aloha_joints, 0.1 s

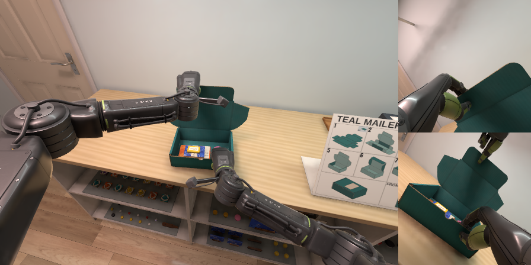R joints 33 24 -60 107 -19 -71 68, 543 -65 914, 50 0 -87, 87 0 50, 0, tips 16 43 122, 24 55 125, 7 54 124, -10 43 55, -22 42 50. L joints 92 15 -100 79 8 -62 97, 714 15 1134, 71 -1 -70, -70 1 -71, 0, tips 16 -37 123, 24 -51 124, 7 -51 125, -10 -41 58, -21 -40 52. Torso joints 475. Base. Head 0 41. Camera 108 -1 1451, 75 0 -66, 0 -100 0
[1.614, 0.267, -1.752, 1.380, 0.134, -1.075, 1.688, 0.00, 0.016, -0.037, 0.123, 0.024, -0.051, 0.124, 0.007, -0.051, 0.125, -0.010, -0.041, 0.058, -0.021, -0.040, 0.052, 0.581, 0.420, -1.052, 1.861, -0.338, -1.236, 1.190, 0.00, 0.016, 0.043, 0.122, 0.024, 0.055, 0.125, 0.007, 0.054, 0.124, -0.010, 0.043, 0.055, -0.022, 0.042, 0.050, 0.475, 0.000, 0.000, 0.000, -0.001, 0.720]

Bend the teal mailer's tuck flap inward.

[1.582, 0.272, -1.775, 1.379, -0.002, -1.072, 1.770, 0.00, 0.019, -0.065, 0.110, 0.021, -0.041, 0.119, 0.005, -0.038, 0.116, -0.011, -0.042, 0.057, -0.021, -0.041, 0.051, 0.583, 0.419, -1.051, 1.854, -0.337, -1.232, 1.190, 0.00, 0.015, 0.064, 0.112, 0.020, 0.040, 0.117, 0.005, 0.041, 0.117, -0.010, 0.042, 0.056, -0.022, 0.041, 0.051, 0.475, 0.000, 0.000, 0.000, 0.002, 0.720]
